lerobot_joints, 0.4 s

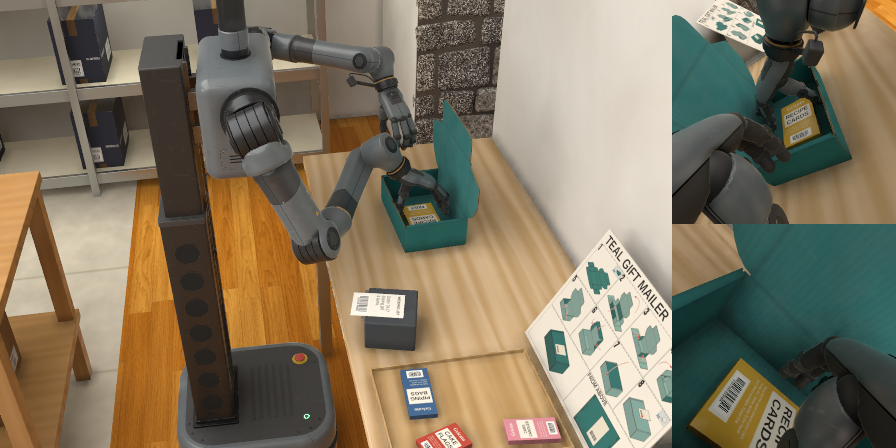R joints 20 14 -59 101 -12 -84 60, 492 24 843, 4 -10 -99, 100 7 3, 96, tips 18 -12 122, 29 103 125, 6 104 125, -18 104 121. L joints 4 71 -15 128 86 -62 -31, 450 230 941, 0 1 -100, -36 93 1, 72, tips 17 -2 124, 28 -91 125, 6 -91 125, -17 -91 121. Torso joints 699. Base. Camera 91 -1681 2021, 8 81 -57, 99 -12 -3
{"right_j1.pos": 19.8, "right_j2.pos": 14.3, "right_j3.pos": -58.5, "right_j4.pos": 101.4, "right_j5.pos": -12.4, "right_j6.pos": -83.6, "right_j7.pos": 59.8, "right_grip.pos": 100, "right_thumb_x.pos": 18.4, "right_thumb_y.pos": -12.5, "right_thumb_z.pos": 121.6, "right_index_x.pos": 28.7, "right_index_y.pos": 102.7, "right_index_z.pos": 124.6, "right_middle_x.pos": 5.6, "right_middle_y.pos": 103.6, "right_middle_z.pos": 124.9, "right_ring_x.pos": -17.7, "right_ring_y.pos": 104.0, "right_ring_z.pos": 121.0, "left_j1.pos": 4.5, "left_j2.pos": 70.7, "left_j3.pos": -14.6, "left_j4.pos": 127.7, "left_j5.pos": 86.4, "left_j6.pos": -62.2, "left_j7.pos": -31.2, "left_grip.pos": 75, "left_thumb_x.pos": 16.6, "left_thumb_y.pos": -2.3, "left_thumb_z.pos": 123.8, "left_index_x.pos": 27.6, "left_index_y.pos": -90.6, "left_index_z.pos": 124.8, "left_middle_x.pos": 5.6, "left_middle_y.pos": -90.9, "left_middle_z.pos": 124.6, "left_ring_x.pos": -16.6, "left_ring_y.pos": -91.1, "left_ring_z.pos": 121.1, "t1.pos": 699.2, "forward.pos": 0.0, "left.pos": 0.0, "turn_left.pos": 0.0}

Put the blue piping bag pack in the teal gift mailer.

{"right_j1.pos": 18.5, "right_j2.pos": 19.5, "right_j3.pos": -52.6, "right_j4.pos": 115.8, "right_j5.pos": -8.6, "right_j6.pos": -92.0, "right_j7.pos": 53.6, "right_grip.pos": 98, "right_thumb_x.pos": 17.0, "right_thumb_y.pos": -9.1, "right_thumb_z.pos": 123.4, "right_index_x.pos": 29.1, "right_index_y.pos": 102.6, "right_index_z.pos": 124.8, "right_middle_x.pos": 5.6, "right_middle_y.pos": 103.3, "right_middle_z.pos": 124.9, "right_ring_x.pos": -17.7, "right_ring_y.pos": 102.4, "right_ring_z.pos": 121.0, "left_j1.pos": 4.5, "left_j2.pos": 70.7, "left_j3.pos": -14.7, "left_j4.pos": 127.8, "left_j5.pos": 86.3, "left_j6.pos": -62.2, "left_j7.pos": -31.0, "left_grip.pos": 75, "left_thumb_x.pos": 16.7, "left_thumb_y.pos": -2.2, "left_thumb_z.pos": 123.8, "left_index_x.pos": 27.9, "left_index_y.pos": -90.8, "left_index_z.pos": 124.8, "left_middle_x.pos": 5.6, "left_middle_y.pos": -91.1, "left_middle_z.pos": 124.6, "left_ring_x.pos": -16.9, "left_ring_y.pos": -91.3, "left_ring_z.pos": 121.1, "t1.pos": 699.5, "forward.pos": 0.0, "left.pos": 0.0, "turn_left.pos": 0.0}
